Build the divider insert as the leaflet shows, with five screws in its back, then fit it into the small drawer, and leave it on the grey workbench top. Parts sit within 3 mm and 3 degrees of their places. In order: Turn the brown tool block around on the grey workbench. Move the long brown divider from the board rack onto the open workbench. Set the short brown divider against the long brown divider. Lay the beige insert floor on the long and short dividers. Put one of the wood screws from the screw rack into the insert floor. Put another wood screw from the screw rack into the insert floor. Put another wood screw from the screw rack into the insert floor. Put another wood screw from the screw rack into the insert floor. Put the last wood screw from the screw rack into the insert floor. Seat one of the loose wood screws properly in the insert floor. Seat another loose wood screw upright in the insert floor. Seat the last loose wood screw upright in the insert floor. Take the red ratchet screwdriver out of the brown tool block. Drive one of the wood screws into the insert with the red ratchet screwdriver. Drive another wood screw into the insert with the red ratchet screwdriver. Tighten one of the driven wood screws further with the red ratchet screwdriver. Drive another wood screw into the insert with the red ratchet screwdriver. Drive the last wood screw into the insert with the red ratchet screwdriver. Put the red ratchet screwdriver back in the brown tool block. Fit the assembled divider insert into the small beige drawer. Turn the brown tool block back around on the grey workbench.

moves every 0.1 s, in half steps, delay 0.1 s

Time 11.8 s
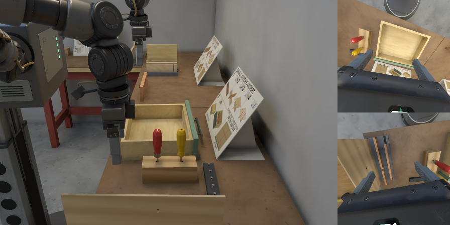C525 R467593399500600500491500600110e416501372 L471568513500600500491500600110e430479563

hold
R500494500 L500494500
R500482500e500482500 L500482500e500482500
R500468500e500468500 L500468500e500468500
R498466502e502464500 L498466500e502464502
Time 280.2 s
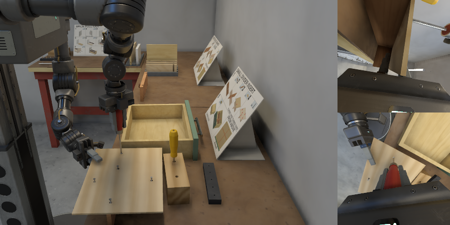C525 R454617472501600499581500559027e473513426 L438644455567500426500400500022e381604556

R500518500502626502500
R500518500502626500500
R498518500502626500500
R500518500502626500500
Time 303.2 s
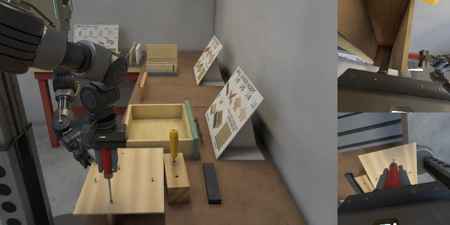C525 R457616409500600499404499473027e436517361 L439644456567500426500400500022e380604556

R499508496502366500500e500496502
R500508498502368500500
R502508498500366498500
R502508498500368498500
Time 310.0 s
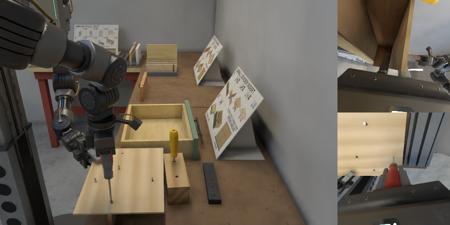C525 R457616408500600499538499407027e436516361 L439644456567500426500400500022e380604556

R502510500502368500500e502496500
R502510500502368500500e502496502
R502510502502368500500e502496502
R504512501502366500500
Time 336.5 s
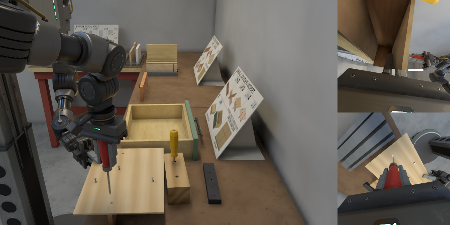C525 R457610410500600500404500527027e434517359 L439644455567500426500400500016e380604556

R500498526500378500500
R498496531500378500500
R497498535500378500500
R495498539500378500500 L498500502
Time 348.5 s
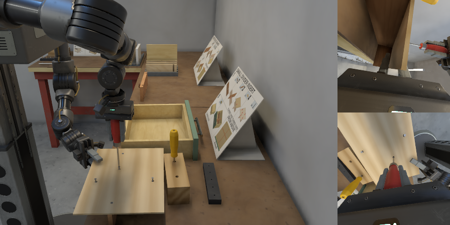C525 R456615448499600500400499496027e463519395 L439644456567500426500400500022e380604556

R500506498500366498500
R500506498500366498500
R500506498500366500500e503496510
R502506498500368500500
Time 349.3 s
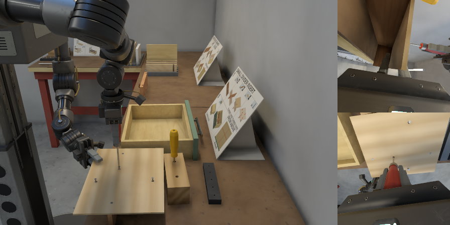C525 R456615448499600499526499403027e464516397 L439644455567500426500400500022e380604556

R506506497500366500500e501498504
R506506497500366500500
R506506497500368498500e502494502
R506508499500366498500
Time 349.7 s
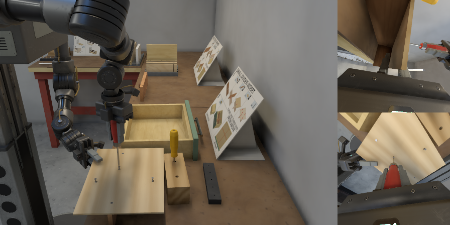C525 R456615448499600499592500460027e465514397 L439644456567500426500400500022e380604556

R506508499500368498500e503494508
R506508499500368498500e503496504
R506510499502366498500e500496500
R506512499500366498500 Le498502500
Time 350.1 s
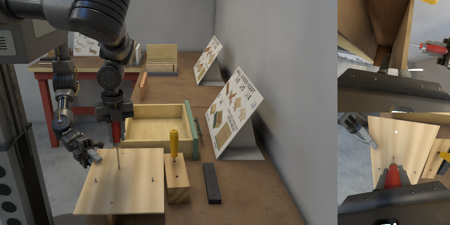C525 R456615448500600499589500546027e465512398 L438644456567500426500400500022e380604556

R506512499500368498500
R504512499500376498500
R504512499500416498500
R504512499500460498500
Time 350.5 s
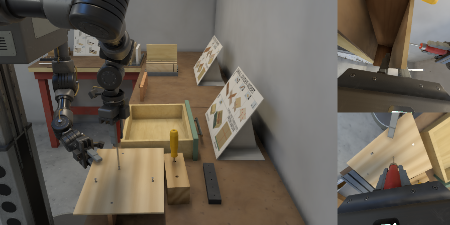C525 R456615448500600500524500597027e465511398 L438644456567500426500400500022e380604556

hold
hold
hold
R504512497500548498500
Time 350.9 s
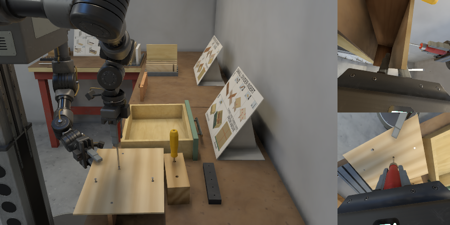C525 R456615448500600500516500599027e466511399 L438644456567500426500400500022e380604556

R502510498500598498500e500512498
R502510498500626498500e500512498
R500510498500630498500e500512498
R500510498500630498500e497518496
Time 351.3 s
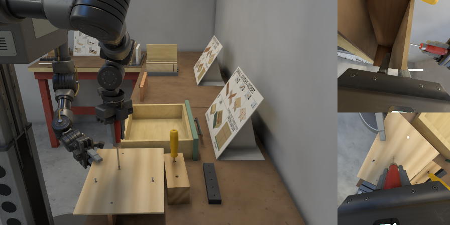C525 R456615448500600499572501570027e465512398 L439644456567500426500400500022e380604556

R500510498500632498500e497518494
R502510498500632498500e497516496
R500510498500630498500e498514500
R500510500500632498500e500512498
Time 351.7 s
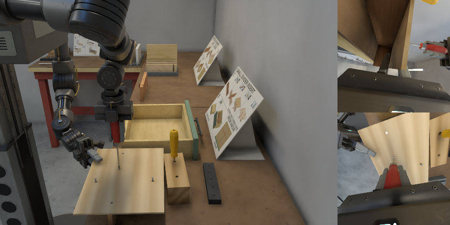C525 R456615448500600499599500488027e465513397 L439644456567500426500400500022e380604556

R500510500499632496500
R502510500500630498500
R502510500500632498500
R502510500500630498500e498516500
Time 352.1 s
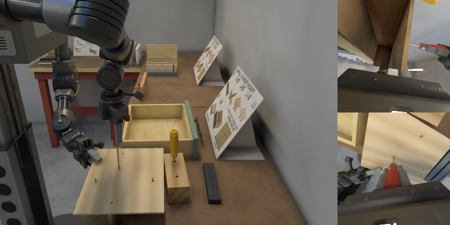C525 R456616448499600499552500415027e465515397 L439644456567500426500400500022e380604556

R502510500500630498500e498514500
R502510500500632498500e498514498
R502510500500632498500e498514498
R502510500500632498500e497514496
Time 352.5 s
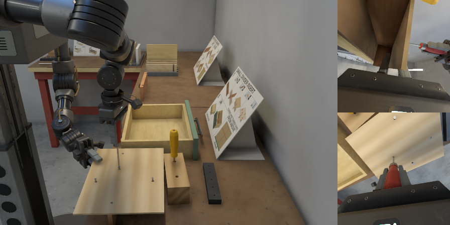C525 R456616448499600500466499406027e464517396 L439644456567500426500400500022e380604556

R502510500500630498500e498514498
R504512499500630498500e498514500
R504512499500630498500
R504512499500632500500
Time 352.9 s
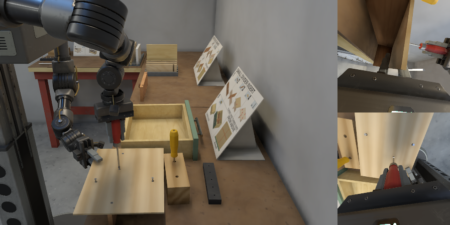C525 R456616448500600500406500467027e464518396 L439644456567500426500400500022e380604556

R504512497500632500500
R504514497500632498500e497516494
R504514497500632498500e497514496
R504514497500632498500e496518499
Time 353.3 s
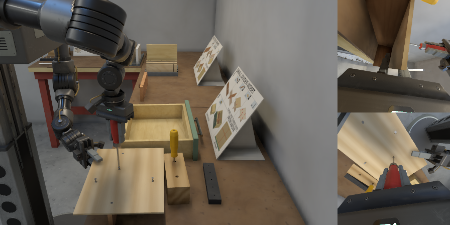C525 R456616448500600500416500554027e463520395 L439644456567500426500400500022e380604556

R504514497500614498500e495520495
R502512498502534500500e496510499
R502510500502440500500
R500510500502384500500
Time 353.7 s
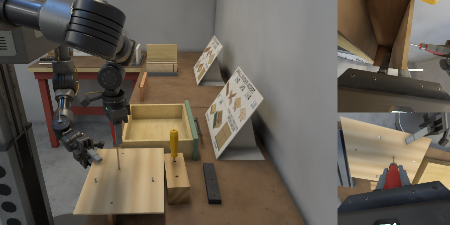C525 R456616448500600500450500587027e463521394 L439644456567500426500400500022e380604556

R500510500500370500500
R500510500500368500500e503500508
R500508500500366500500e505492509
R500510500500366500500
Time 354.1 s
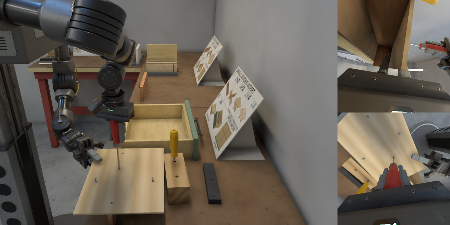C525 R456616449499600500400499507027e463519395 L439644456567500426500400500022e380604556

R500510498500366500500
R500510498500368498500
R499510496500366498500e503498504
R502510498500366500500e503498510
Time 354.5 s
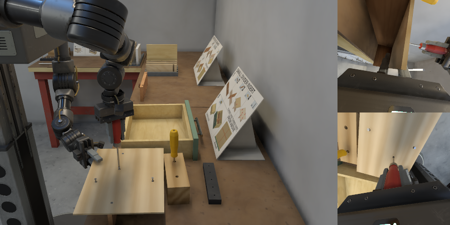C525 R456616448500600499424499435027e464518396 L439644456567500426500400500022e380604556

R502510498500368500500e503496508
R504510497500366500500e503496508
R503510495500364500500
R504510497500368498500
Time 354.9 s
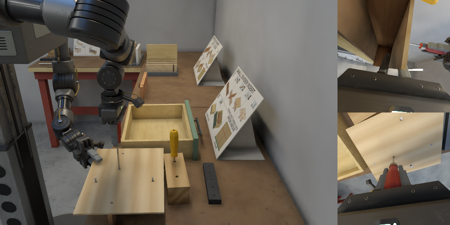C525 R456616448499600499504499400027e465516397 L439644456567500426500400500022e380604556

R504510497502368498500
R506510497502366498500e500496502
R506510497500366500500
R506510499500368498500
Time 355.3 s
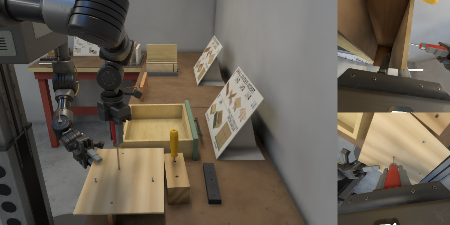C525 R456616448500600499581500441027e465515397 L438644455567500426500400500022e380604556

R506508499500368498500
R506508499502368498500e500496500
R506508499502368500500e501494504
R504510499500366498500e503498506 Le498498498
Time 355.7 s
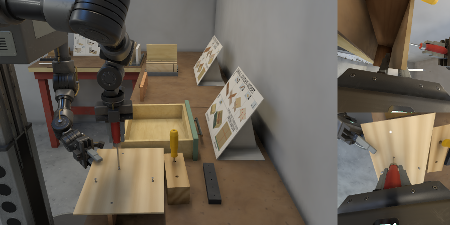C525 R456616448500600500593500536027e465512398 L438644455567500426500400500022e380605557

R502510502500366498500e501502508
R502512502500366498500e505500505 L502500500
R502512502500382500500e503502508
R502512500500466500500e502506502
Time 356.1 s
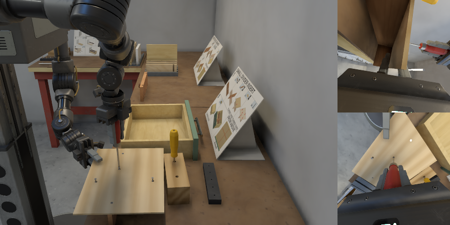C525 R456616448500600499541500591027e466511399 L438644456567500426500400500022e380604556

R502512498502560500500e495514497
R502512498502614498500e495518495
R500512498502630498500e495520493
R500514498502630498500e495520495
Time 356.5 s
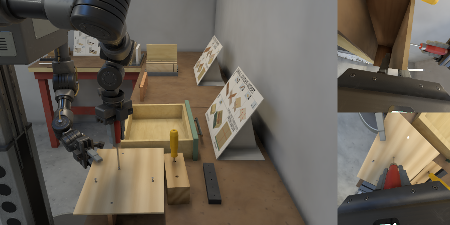C525 R456616448500600499572500570027e466512399 L439644456567500426500400500022e380605557

R500514498502632498500
R500514498500630498500
R502514498500630500500
R502514500500632500500e498520498
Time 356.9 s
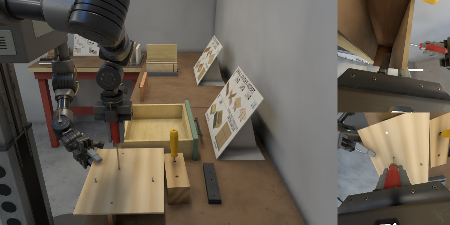C525 R456616448500600499597500477027e465514397 L439644456567500426500400500022e380604556

R500514500500632498500e500516502
R500514500500632498500e500514500
R500516500500632498500e497522496
R502516500502632498500e495522495
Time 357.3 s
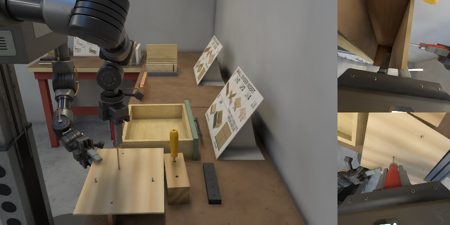C525 R456616448500600499542499409027e465516397 L438644456567500426500400500022e380604556

R502516500502632498500e495520497
R502516500502632498500e497516494
R504516499500632498500
R504516499500630500500
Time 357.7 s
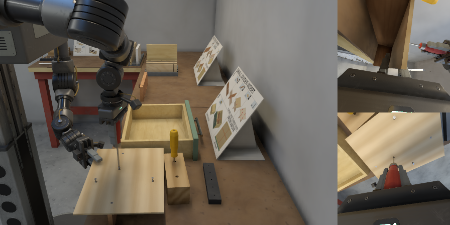C525 R456616448500600499466499406027e464517396 L438644455567500426500400500022e380604556

R504516499500630500500
R502516500500632498500
R502516500500632498500e498518498
R504514499502632498500e495514497
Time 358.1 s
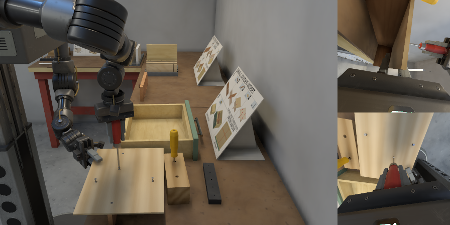C525 R456616449500600499406499467027e464519396 L439644456567500426500400500022e380604556

R504514497502632500500e493516495
R504514497502632500500e493518493
R504514497502634500500e493518495
R504514497500630498500
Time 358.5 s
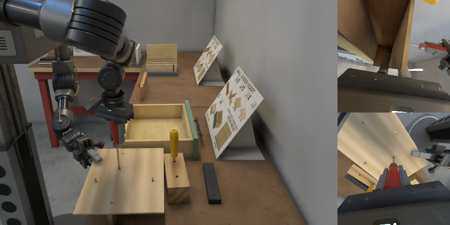C525 R456616448500600500416500554027e463520395 L439644456567500426500400500022e380604556

R502514498500622498500
R502514498502582498500
R502514498502536500500
hold
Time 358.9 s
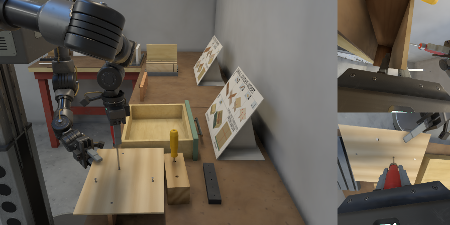C525 R456616448500600500468500595027e462522394 L439644456567500426500400500022e380604556

R502514500500502500500
hold
hold
hold
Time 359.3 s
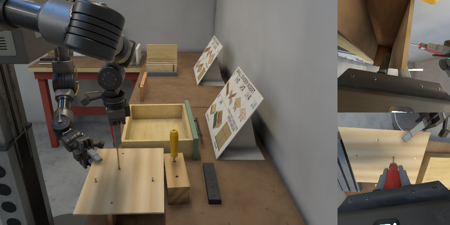C525 R456616448500600499470500595027e462522394 L439644456567500426500400500022e380604556

R500512498502450500500
R500510500502400500500e500500502
R498510500500372500500e505494505
R498510500500368500500e503498510
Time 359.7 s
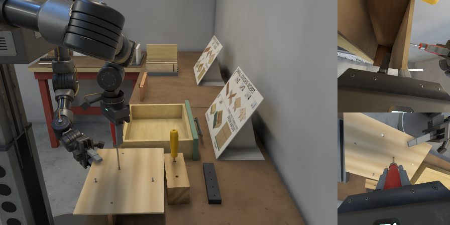C525 R456616448500600500434500575027e462522393 L439644455567500426500400500022e380604556

R498510500500368500500e503498506
R500510500500368502500
R500512498500368502500
R500512498500368500500
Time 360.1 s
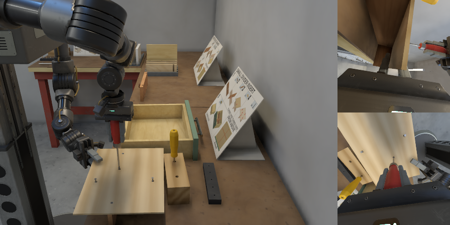C525 R456616448499600500400499496027e463520395 L439644456567500426500400500022e380604556

R498512498500366500500e503502506
R500512498498366500500e506500511
R499512496498364500500e505496509
R501512496500366500500e503496504
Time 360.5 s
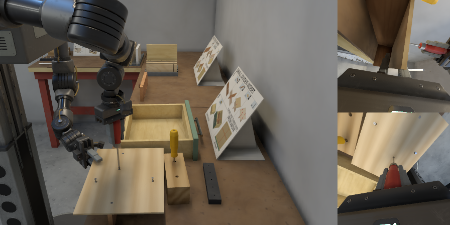C525 R456616448500600499441499419027e464518396 L438644456567500426500400500022e380604556

R501512496500368500500e503498504
R503512495500366500500e501502506
R501512496500368500500e501502506
R502512498500368500500e503498504
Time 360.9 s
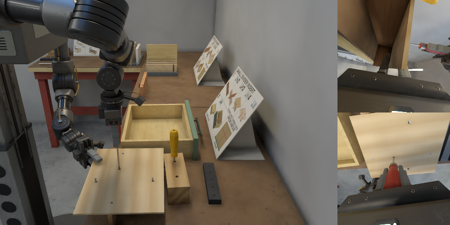C525 R456616448500600499526499404027e464516397 L438644456567500426500400500022e380604556

R502512498500366498500
R502510498500366500500
R504510497500368500500
R506510497500368500500e501498504
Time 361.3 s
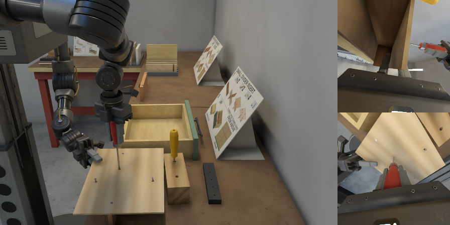C525 R456616448501600499592499460027e465515397 L439644456567500426500400500022e380604556

R504510499500368500500e503494508
R504512501500368500500
R504512501500366500500
R504514499500366500500
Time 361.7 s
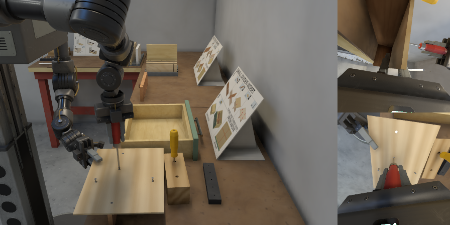C525 R456616448500600499589500546027e465513398 L438644455567500426500400500022e380604556

R502514500502366500500e500500502
R502516500502382500500
R502516500500466500500
R502516500500558500500
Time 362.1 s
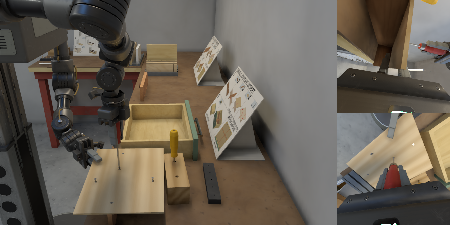C525 R456616448500600500528500596027e466511399 L438644455567500426500400500022e380603556

R502516498502614500500
R500516498502630498500e497520494
R500516498502630498500e498516500
R500516500502630498500
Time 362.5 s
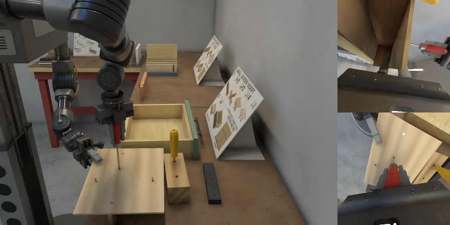C525 R456616448500600499585500552027e465513398 L438644455567500426500400500022e380604556

R502516500502632498500
R502516500502630498500
R502516500502632498500
R500514500502632498500e497518496
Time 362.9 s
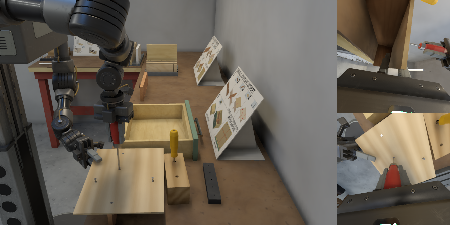C525 R456616448500600499594499467027e465515398 L438644456567500426500400500022e380604556

R500514500502634498500e498516498
R500514500500634498500e500516498
R500514502500634500500e498520500
R500516502500632500500e497522496
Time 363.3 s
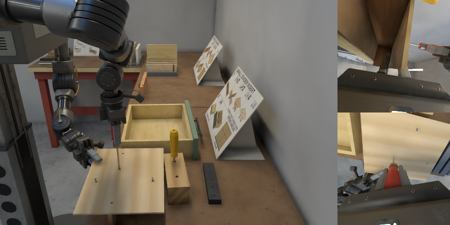C525 R456616448500600499532499405027e465516397 L439644456567500426500400500022e380604556

R500516500502630498500e496520499
R500516500502630498500e495520497
R500516500502632500500e495518495
R502516500502632500500
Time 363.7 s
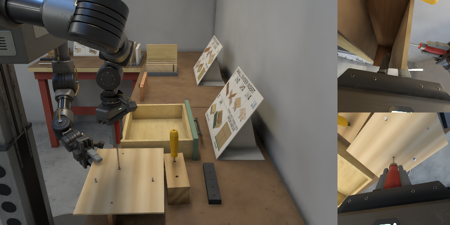C525 R456616448501600499447499415027e464518397 L438644456567500426500400500022e380604556

R502516500502632500500
R502516500502630500500
R502516500502630500500e495518493
R502516500502632500500e495518495
